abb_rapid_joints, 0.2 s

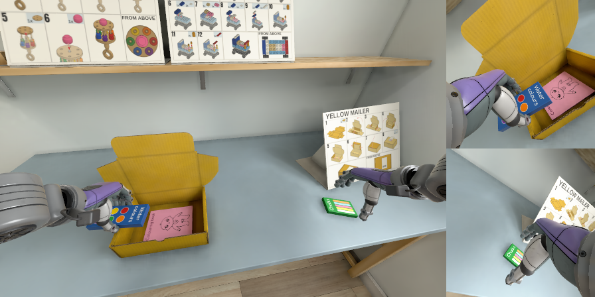R joints 106 101 -85 128 60 -52 46, 419 -398 115, 0 0 -100, 99 -14 0, 91, tips 15 -6 124, 20 99 125, 4 100 125, -13 101 122. L joints 85 77 -59 141 49 -75 64, 431 232 115, 0 -1 -100, -100 3 0, 50, tips 15 -14 124, 21 -79 125, 4 -80 125, -13 -80 122. Torso joints 363. Base. Head -6 36. Camera 193 -9 478, 81 -8 -58, -10 -99 0
T_ROB_R: MoveAbsJ [106.4,101.2,-84.7,128.4,60.2,-52.5,46.3], vmax, fine, tool0;
T_ROB_R: g_MoveTo 90.6;
T_ROB_R: Set_thumb [15.4,-5.8,124.3];
T_ROB_R: Set_index [20.5,99.3,125.4];
T_ROB_R: Set_middle [3.9,100.2,125.3];
T_ROB_R: Set_ring [-12.7,101.0,121.7];
T_ROB_L: MoveAbsJ [84.7,76.5,-59.2,140.5,48.7,-74.9,63.6], vmax, fine, tool0;
T_ROB_L: g_MoveTo 50.0;
T_ROB_L: Set_thumb [14.7,-14.1,124.3];
T_ROB_L: Set_index [20.6,-78.7,125.3];
T_ROB_L: Set_middle [3.9,-79.6,125.0];
T_ROB_L: Set_ring [-12.9,-80.3,121.6];
Set_torso [362.6];
Set_base [0.0,0.0,0.0];
Set_head [-5.7,35.6];

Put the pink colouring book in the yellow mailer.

T_ROB_R: MoveAbsJ [106.4,101.3,-84.7,128.4,60.3,-52.4,46.2], vmax, fine, tool0;
T_ROB_R: Set_thumb [15.3,-6.1,124.2];
T_ROB_R: Set_index [20.5,99.3,125.8];
T_ROB_R: Set_middle [3.9,100.2,125.4];
T_ROB_R: Set_ring [-12.7,101.3,121.7];
T_ROB_L: MoveAbsJ [88.5,63.5,-62.0,140.6,44.6,-87.5,71.0], vmax, fine, tool0;
T_ROB_L: g_MoveTo 35.1;
T_ROB_L: Set_thumb [15.4,-32.1,121.4];
T_ROB_L: Set_index [20.9,-67.2,123.3];
T_ROB_L: Set_middle [4.2,-75.0,124.1];
T_ROB_L: Set_ring [-12.3,-79.0,121.4];
Set_base [-0.1,-0.2,0.0];
Set_head [-5.6,35.5];
